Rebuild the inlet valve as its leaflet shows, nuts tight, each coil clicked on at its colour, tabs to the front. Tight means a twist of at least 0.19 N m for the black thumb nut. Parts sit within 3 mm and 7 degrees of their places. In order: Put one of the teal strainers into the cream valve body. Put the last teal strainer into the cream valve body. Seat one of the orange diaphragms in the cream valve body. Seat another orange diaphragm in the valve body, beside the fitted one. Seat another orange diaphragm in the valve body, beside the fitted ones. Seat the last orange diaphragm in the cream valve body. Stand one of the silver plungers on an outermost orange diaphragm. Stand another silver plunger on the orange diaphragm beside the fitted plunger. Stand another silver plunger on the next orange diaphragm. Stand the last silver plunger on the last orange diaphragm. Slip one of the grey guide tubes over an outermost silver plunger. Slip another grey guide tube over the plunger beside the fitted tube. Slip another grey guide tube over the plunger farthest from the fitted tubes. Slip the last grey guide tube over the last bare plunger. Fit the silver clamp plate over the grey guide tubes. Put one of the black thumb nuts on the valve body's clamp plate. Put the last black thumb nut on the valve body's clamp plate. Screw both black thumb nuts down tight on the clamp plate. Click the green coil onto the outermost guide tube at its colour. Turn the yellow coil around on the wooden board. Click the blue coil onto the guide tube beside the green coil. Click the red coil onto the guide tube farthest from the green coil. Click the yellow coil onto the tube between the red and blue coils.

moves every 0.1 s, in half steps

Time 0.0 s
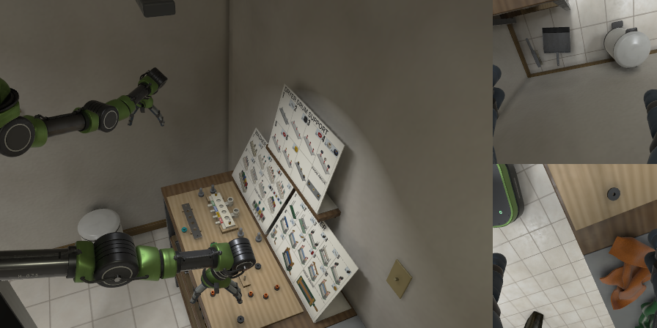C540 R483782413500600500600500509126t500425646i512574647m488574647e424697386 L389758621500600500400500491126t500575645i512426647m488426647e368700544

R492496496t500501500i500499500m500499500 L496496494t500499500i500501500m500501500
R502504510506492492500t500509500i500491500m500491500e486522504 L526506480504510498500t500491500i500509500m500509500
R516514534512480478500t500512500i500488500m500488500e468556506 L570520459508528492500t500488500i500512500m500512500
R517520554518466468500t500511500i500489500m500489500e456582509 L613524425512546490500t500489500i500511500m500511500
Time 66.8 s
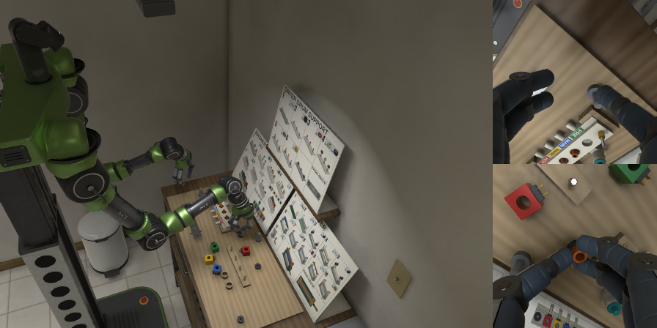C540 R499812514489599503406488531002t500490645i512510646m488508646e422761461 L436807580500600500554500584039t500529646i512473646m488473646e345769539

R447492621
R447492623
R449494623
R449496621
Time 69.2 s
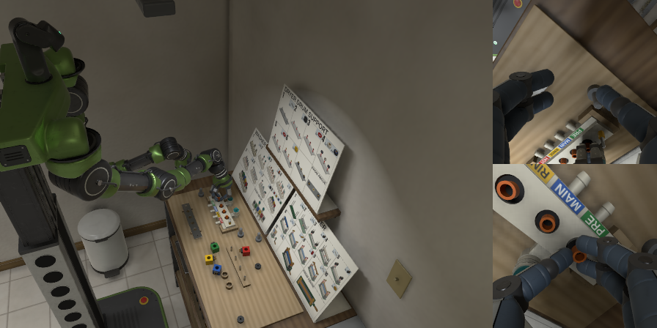C540 R477824566487599503405487529002t500490645i512510646m488508646e426739498 L436807580501600500554500584039t500529646i512473646m488473646e345769539

R498504496
hold
hold
R498496498
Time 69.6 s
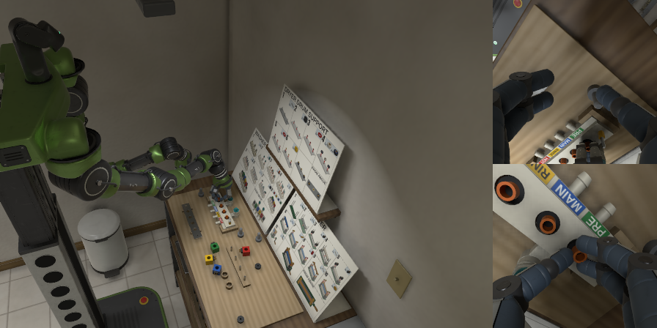C540 R477824566487599503405487529001t500491645i512510646m488508646e426739498 L436807580500600500554500584039t500529646i512473646m488473646e345769539

R498490498
hold
R498494498
R498500496
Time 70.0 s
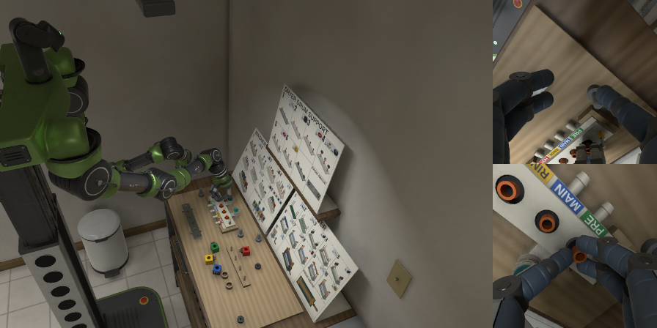C540 R477823566487599503405487529002t500491645i512510646m488508646e426739498 L436807580500600500554500584039t500529646i512473646m488473646e345769539

R498502496
R500504496
R500504498
hold
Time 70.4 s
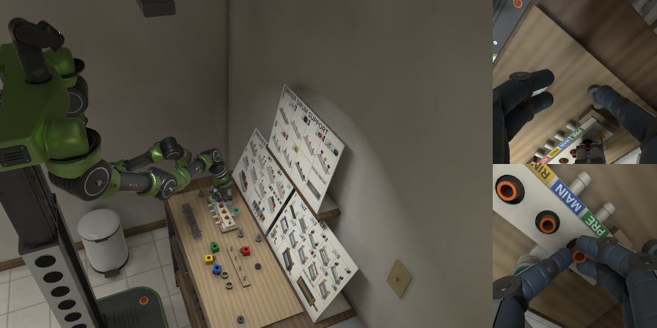C540 R477824566487599503405487529002t500490645i512510646m488508646e426739498 L435807580501600500554500584039t500529646i512473646m488473646e345769539

hold
hold
R498496498
R498492498
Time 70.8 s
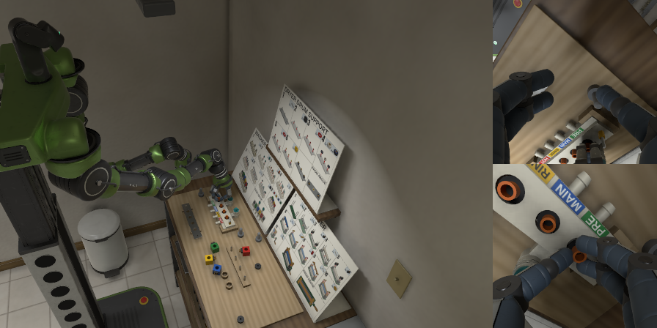C540 R477823566487599503405487529002t500490645i512510646m488508646e426739498 L436807580500600500554500584039t500529646i512473646m488473646e345769539

R498490498
hold
R498496496
hold
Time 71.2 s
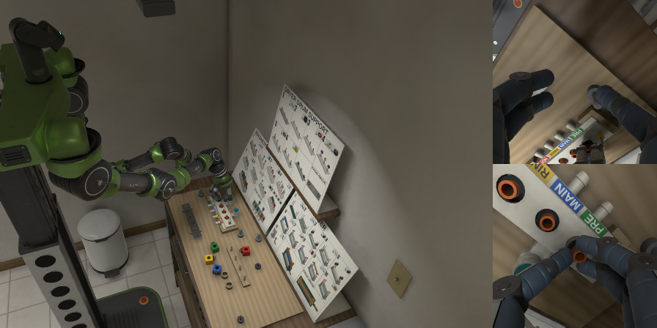C540 R477823566487599503405487529002t500490645i512510646m488508646e426740498 L436807580500600500554500584039t500529646i512473646m488473646e345769539

hold
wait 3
R500496494
hold
hold
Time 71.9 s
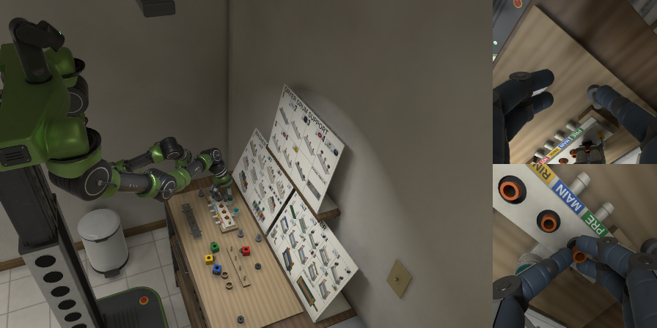C540 R477823566487599503405487529002t500490645i512510646m488508646e426740497 L436807580500600500554500584039t500529646i512473646m488473646e345769539

hold
hold
R498500498
R498500498498500498500
R498502498
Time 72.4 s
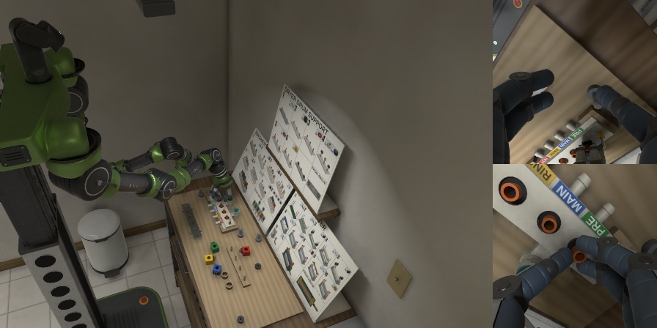C540 R477823566488599503405488529002t500490645i512510646m488508646e426740497 L436807580500600500554500584039t500529646i512473646m488473646e345769539

R498504496
R500506496
R500504498
R500502498
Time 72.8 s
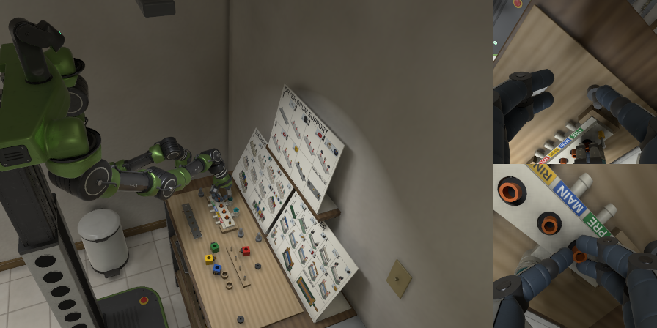C540 R477824566488599502405488529002t500491645i512510646m488508646e426739498 L436807580501600500554500584039t500529646i512473646m488473646e345769539

hold
hold
R498502498502500500500
R498504498
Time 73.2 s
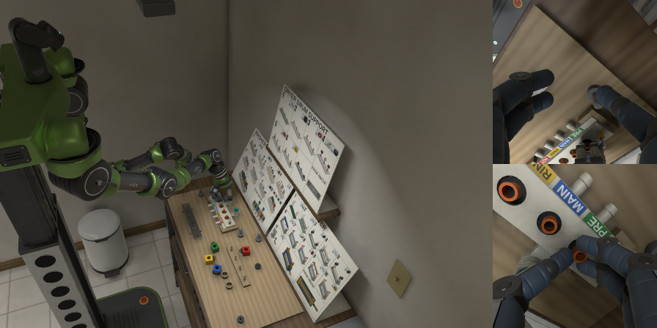C540 R477824566488599503405488529001t500491645i512510646m488508646e426739498 L435807580501600500554500584039t500529646i512473646m488473646e345769539

hold
Ri500498499
Rt500499500i500501500m500501500
Rt500493501i500505500m500506500
